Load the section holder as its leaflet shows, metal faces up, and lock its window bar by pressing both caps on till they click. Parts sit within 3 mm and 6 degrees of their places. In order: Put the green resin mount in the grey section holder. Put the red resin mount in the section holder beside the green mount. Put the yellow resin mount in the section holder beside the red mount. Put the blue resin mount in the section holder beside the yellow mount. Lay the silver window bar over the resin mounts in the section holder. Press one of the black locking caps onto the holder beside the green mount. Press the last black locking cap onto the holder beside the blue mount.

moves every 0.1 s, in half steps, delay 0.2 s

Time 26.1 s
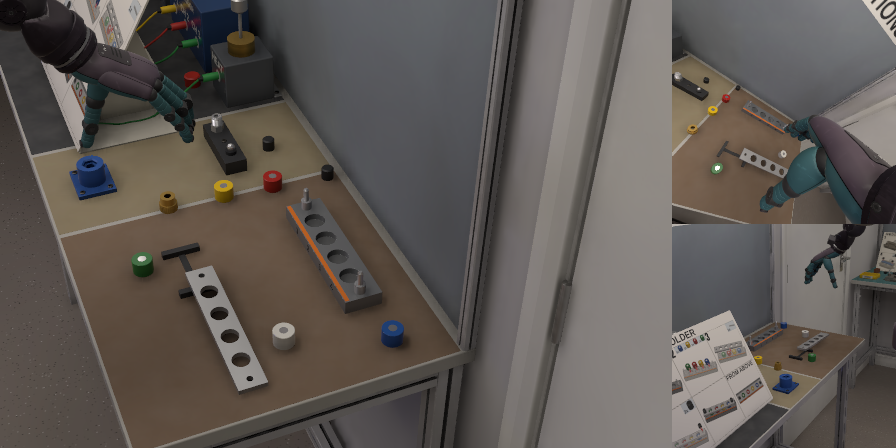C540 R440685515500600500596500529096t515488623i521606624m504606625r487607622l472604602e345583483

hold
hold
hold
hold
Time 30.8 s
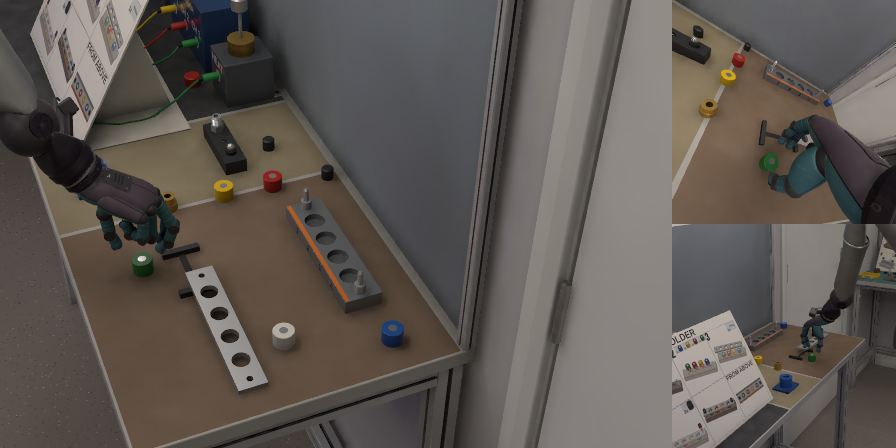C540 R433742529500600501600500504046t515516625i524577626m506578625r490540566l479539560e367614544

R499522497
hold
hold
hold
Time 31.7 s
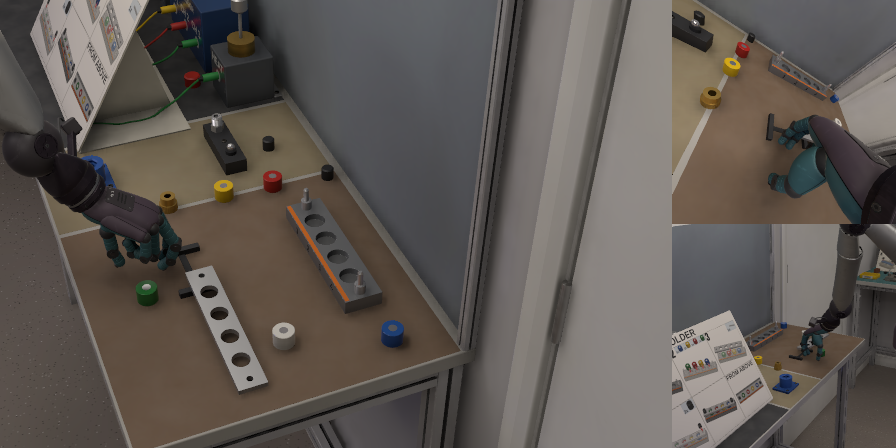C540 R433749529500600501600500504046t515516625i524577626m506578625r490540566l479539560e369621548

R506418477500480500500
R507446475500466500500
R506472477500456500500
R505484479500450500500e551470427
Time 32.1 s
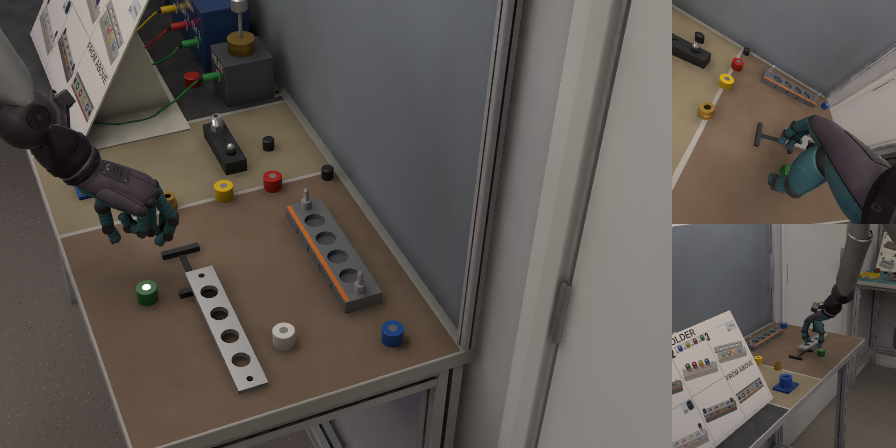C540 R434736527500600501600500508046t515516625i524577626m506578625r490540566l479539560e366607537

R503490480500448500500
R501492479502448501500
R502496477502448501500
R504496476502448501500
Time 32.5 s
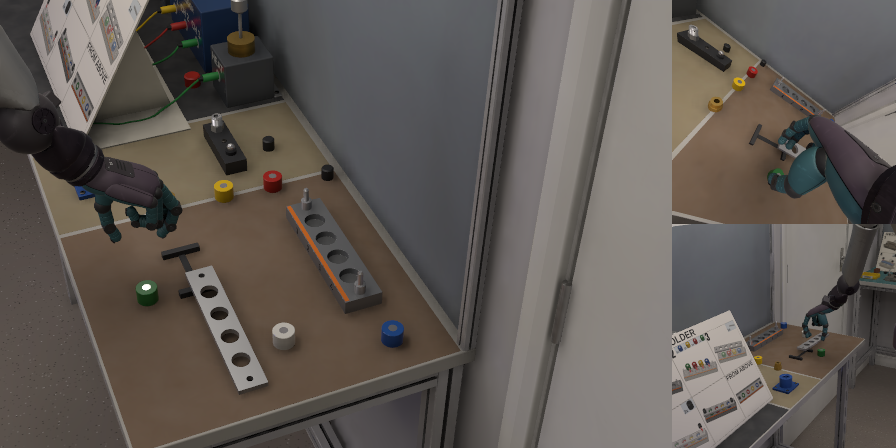C540 R435732525500600500596500529046t515516625i524577626m506578625r490540566l479539560e373601525

R504498478500448500500
R502500477500448500500
R502500477500448500500e539510469
R504502478502448501500
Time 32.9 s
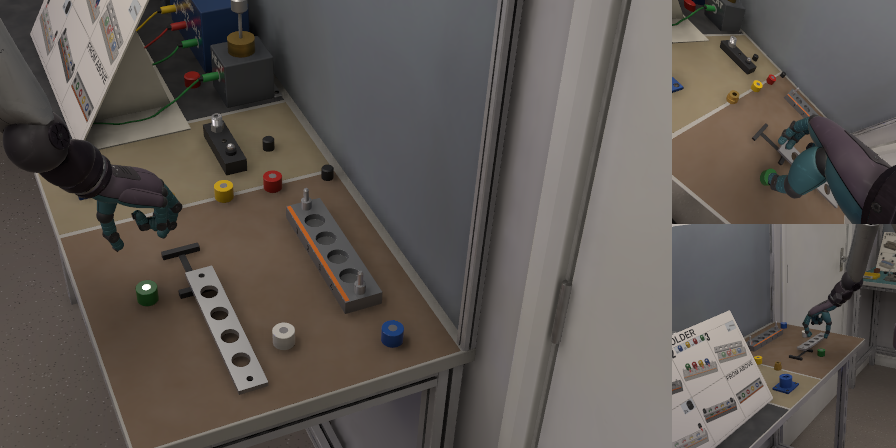C540 R436732521500600500581500558046t515516625i524577626m506578625r490540566l479539560e381600515

R504506476502448501500
R504512476501450503500
R504528476499462502500
R504540476500476500500
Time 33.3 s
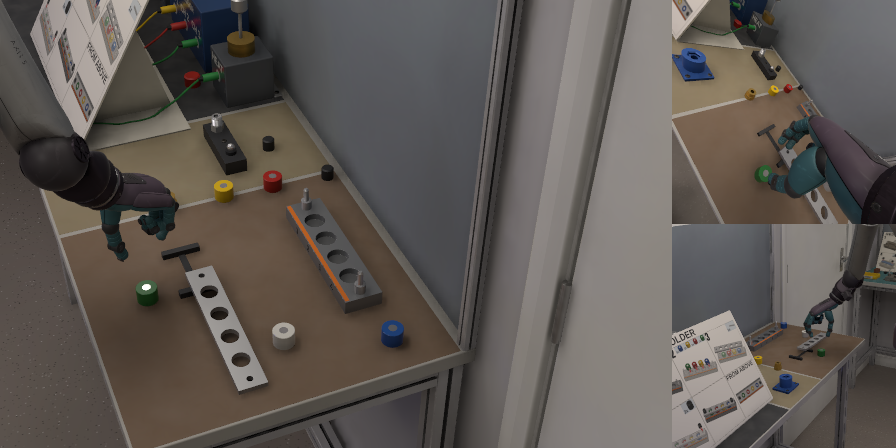C540 R436732518500600501561499579046t515516625i524577626m506578625r490540566l479539560e387602510

R502538484
hold
R499508496
hold
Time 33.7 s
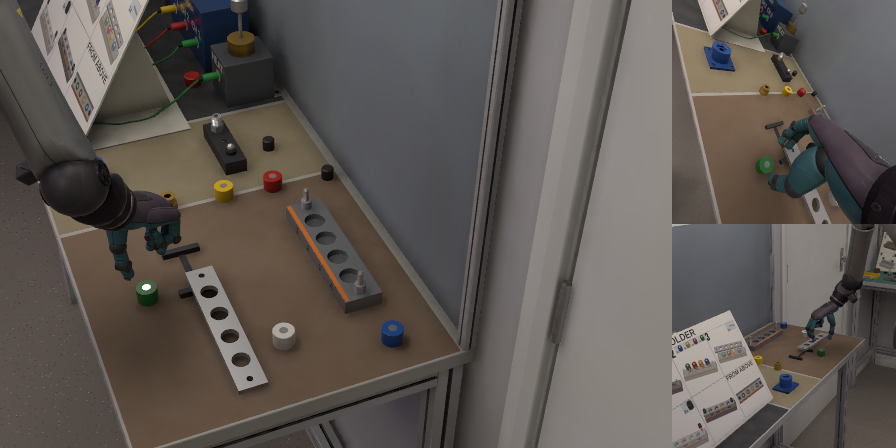C540 R437737515500600500547500588046t515516625i524577626m506578625r490540566l479539560e395607509

hold
R500518500
R500536500
R500550500
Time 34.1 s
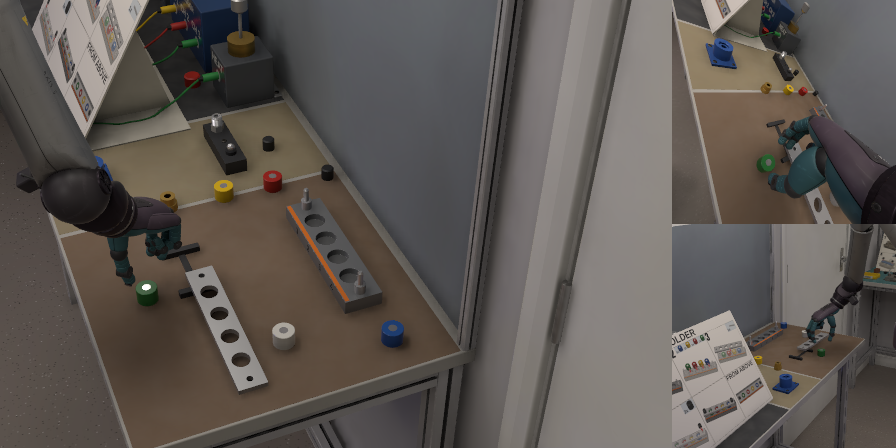C540 R437739515500600500546500589046t515516625i524577626m506578625r490540566l479539560e396608509

R498552499
R498544499
R498534499
R499520497
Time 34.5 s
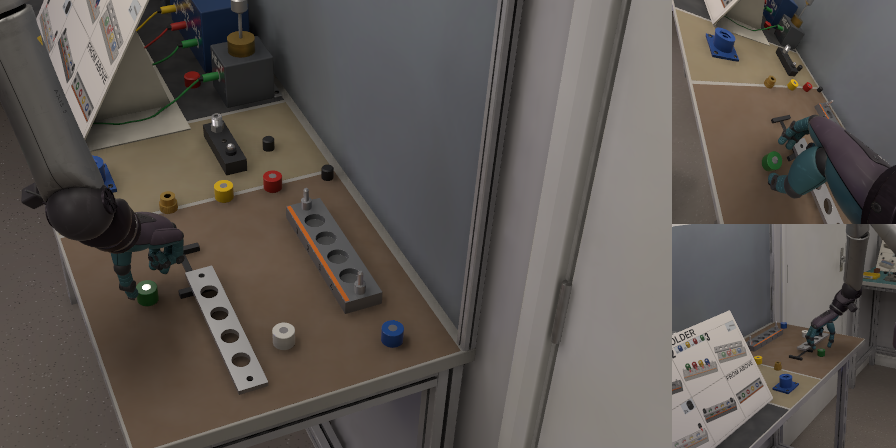C540 R438745515500600500546500589046t515516625i524577626m506578625r490540566l479539560e400613510

hold
hold
hold
R498500499t500506500i500494500m500495500
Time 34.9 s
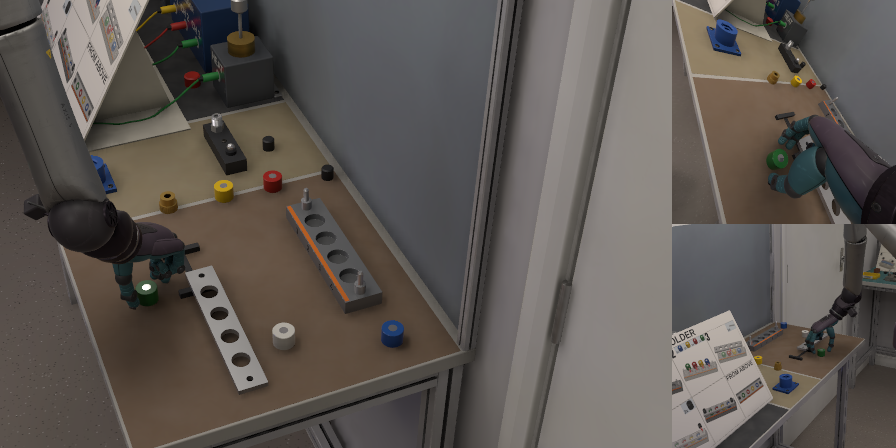C540 R437750515500600500546500589046t515516625i524577626m506578625r490540566l479539560e403617511

hold
Rt500506500i500494500m500495500
Rt500505500i500494500m500495500
Rt500504500i500494500m500495500
Rt500504500i500494500m500495500
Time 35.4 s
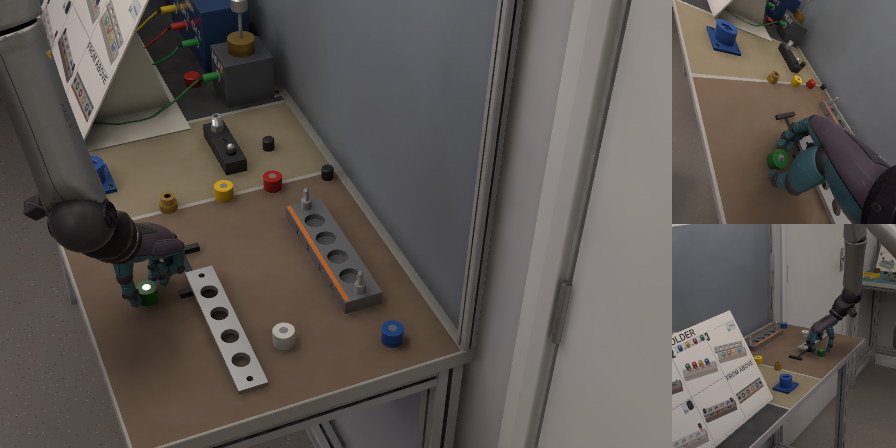C540 R437750515500600500546500589035t515522625i524572626m506573625r490540566l479539560e404617511

Rt500505500i500494500m500495500
Rt499500500i500498500m500495500
R499496497i500499499m500495500
R499480497t500502499i500496499m501500500
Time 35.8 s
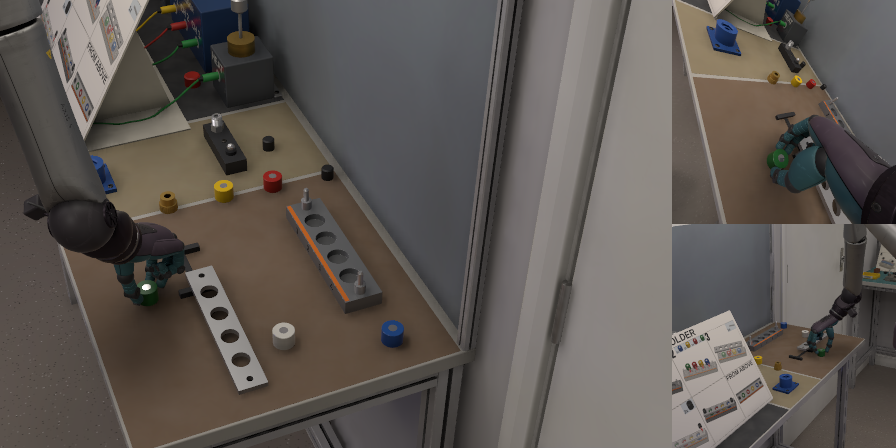C540 R437750515500600500546500589026t515526625i524566626m506567625r490540566l479539560e404617511

R499460497t501510498i499494499m500499499r500500499l500500499
R499442497t501515496i499492498m500497498r500500497l500500497
R496434499t502516497i499492498m500495498l501500497
R496450499i499491498m500494498r500500497
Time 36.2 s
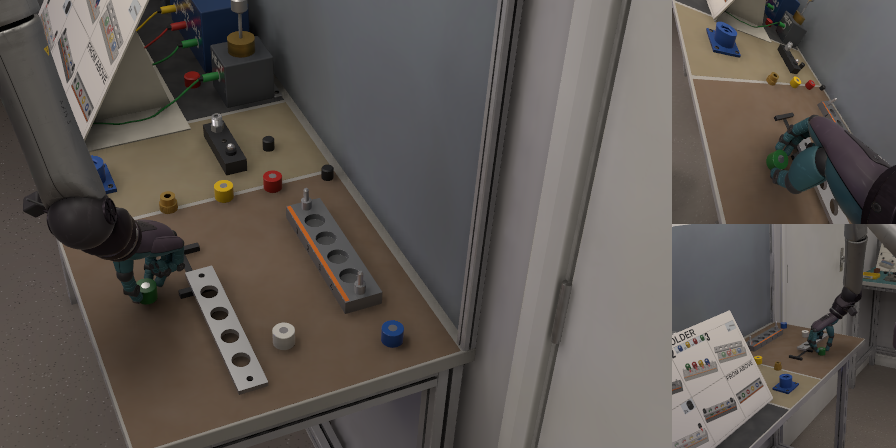C540 R437747515500600500546500589025t515525625i524564626m506565625r490540566l479539560e402615511

Rt502514497r500500497l501501497
R498488499i498490497
Rt502515496r500500497
Rr500500497l500500498
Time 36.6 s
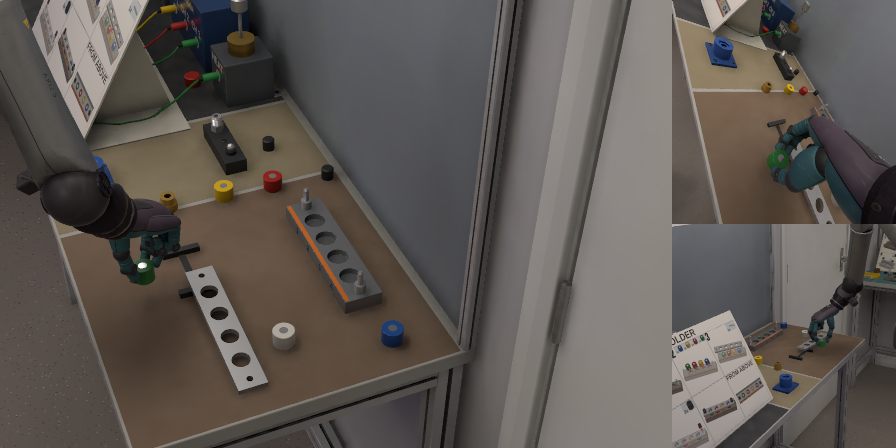C540 R437739515500600500546500589023t515527625i525564626m506565625r490540562l479539556e396608509

Rl500500498
R499486497r500501497l500500498
R500466500
R515454512500504500500e465474503
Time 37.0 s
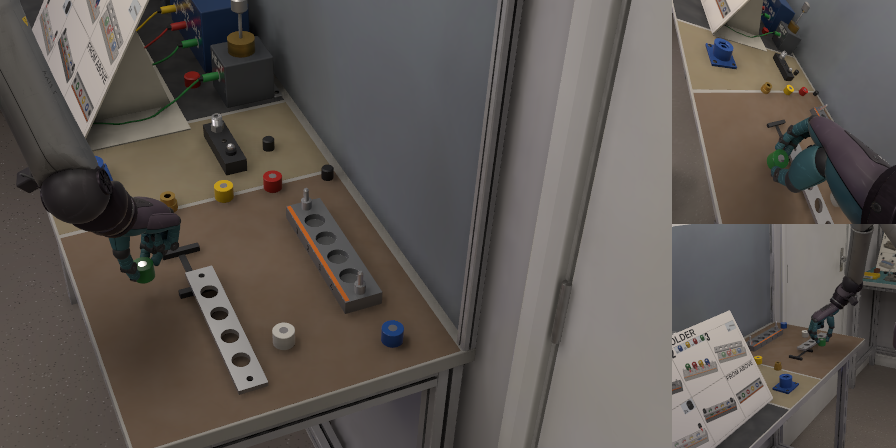C540 R437739515500600500546500589023t515527625i524564626m506565625r490540559l479540554e396608509

R542456530500512500500t503516496r499501499l500501499e469482515
R573468551500522500500
R596482566500530500500
R610492573500538500500r500501499l500501499
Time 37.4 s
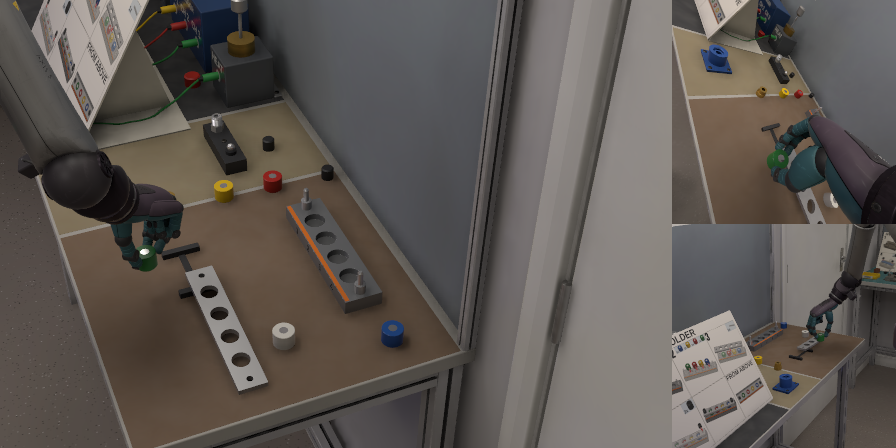C540 R439733517500600500548500588022t515527625i524564626m506565625r490541557l479540552e392604509

R616496575500542500500
R615498577500546500500
R616498575501548498500
R616498575501548498500
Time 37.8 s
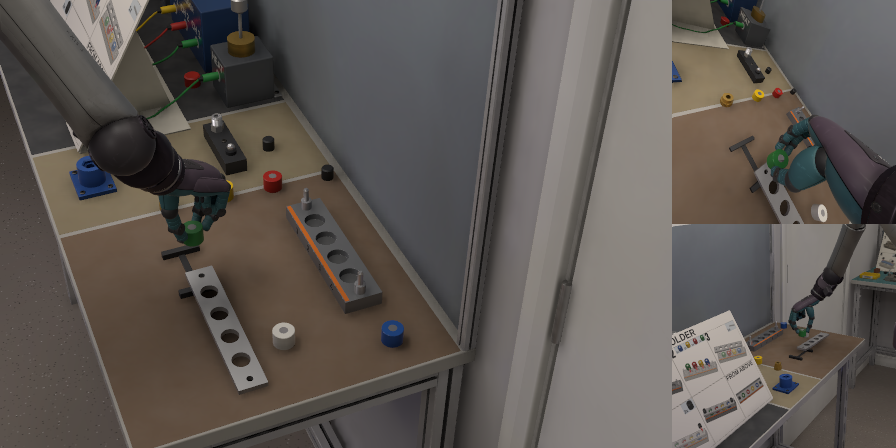C540 R456731527499600500563501577022t515527625i524564626m506564625r490542556l478542551e392607514

R615498577501548498500
R615498577501544498500
R613498576501540498500
R599502567499534496500
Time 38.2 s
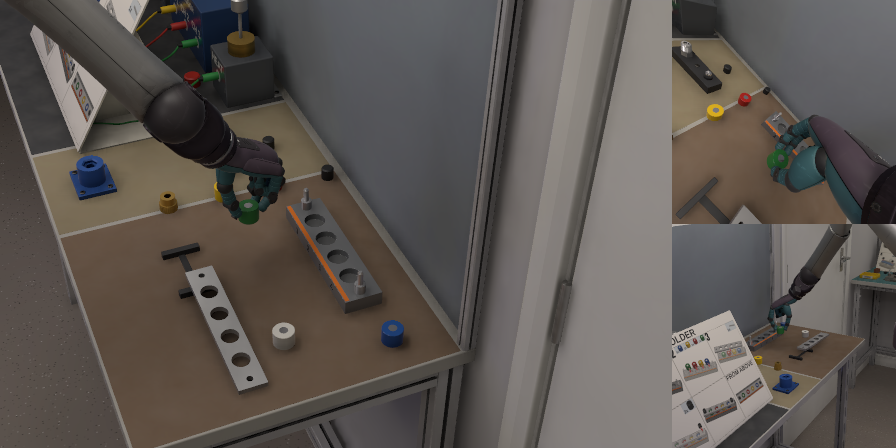C540 R474732539498600500581501559022t515527625i524564626m506564625r490542556l478542551e395614522

R579512553499526497500
R552516533
R528514516501508498500
hold
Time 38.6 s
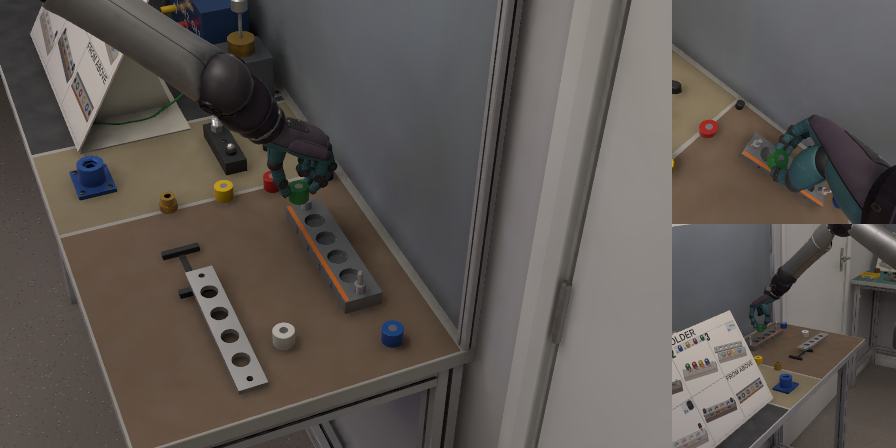C540 R491732551499600501591501541022t516527625i524564626m506564625r490542556l478542551e396628535

hold
hold
hold
R499516496
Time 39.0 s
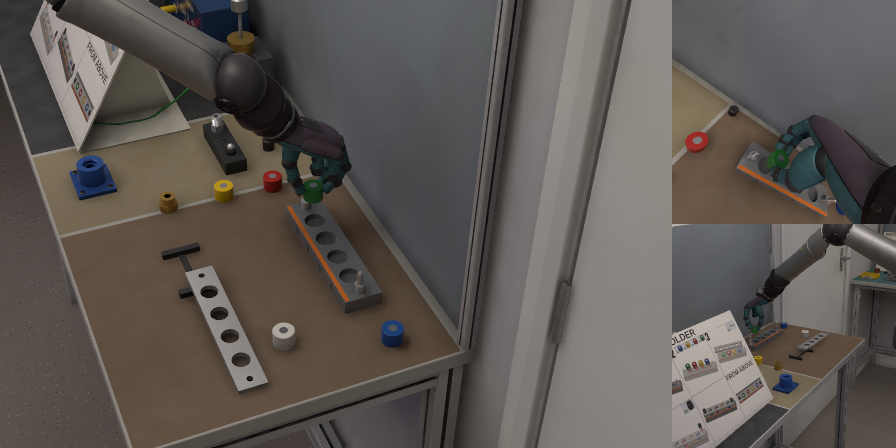C540 R494734553500600501592500538022t516527625i524564626m506564625r490542556l478542551e397633537

R500532494
R500548494
R502552494
R501544496
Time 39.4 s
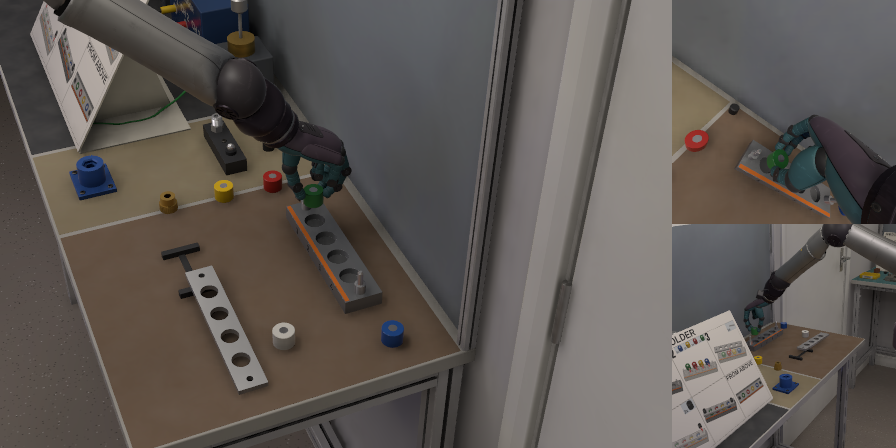C540 R495737553500600501592500538022t516527625i524564626m506564625r490542556l478542551e397634537

R501534496
R501526498
R498520499
R498514499
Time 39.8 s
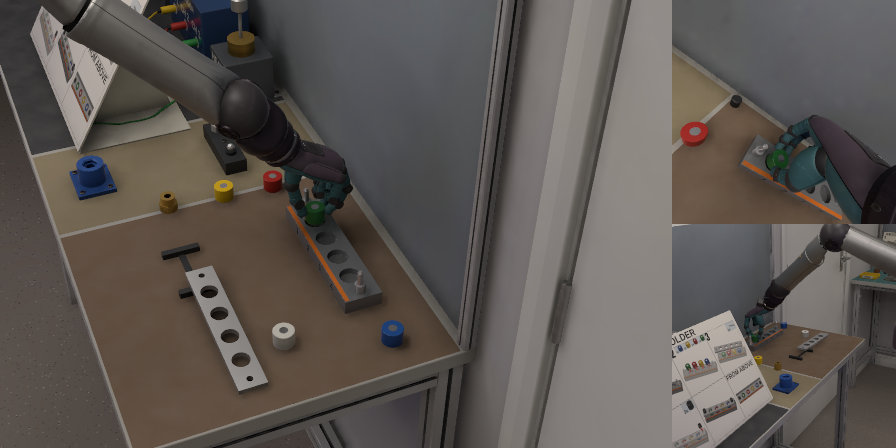C540 R495744552500600501592500538022t516527625i524564626m506564625r490542556l478542551e401638536

hold
hold
hold
R499500497t502512497i499492498m500496499r500501500
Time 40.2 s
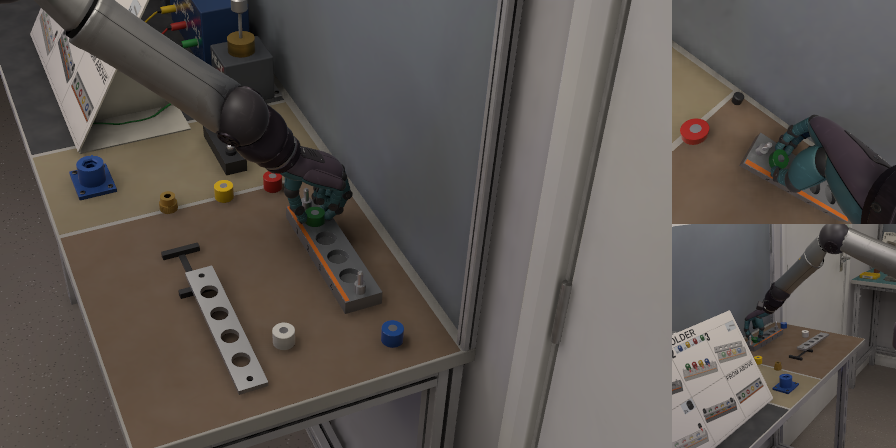C540 R495747553500600501592500538022t516527625i524564626m506564625r490542556l478542551e402639536

R499502497t501504499i500497499m500499499r500501500
R499500497t500499500i500501500m500501500r500499500
R499494497t500497500i500504500m500503500r500499500
R499474497t500495500i499505500m500505500
